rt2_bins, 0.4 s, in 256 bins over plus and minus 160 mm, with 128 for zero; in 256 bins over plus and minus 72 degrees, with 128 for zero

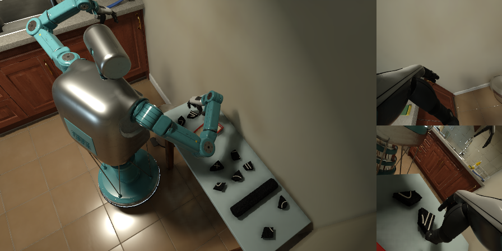R 419 -263 856, 0 0 -100, 8 100 0, 39, tips 15 9 125, 15 84 126, 6 44 74. L 431 369 1130, 0 0 -100, -100 0 0, 96, tips 15 12 123, 21 -106 124, 4 -106 125. Base. Camera -322 -654 2055, 45 26 -86, 58 -81 6

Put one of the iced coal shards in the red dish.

0 127 129 126 128 128 128 151 128 128 128 128 128 128 128 128 128 128 128 128 128 128 128 0 128 128 128 128 128 128 128 128 128 128 128 128
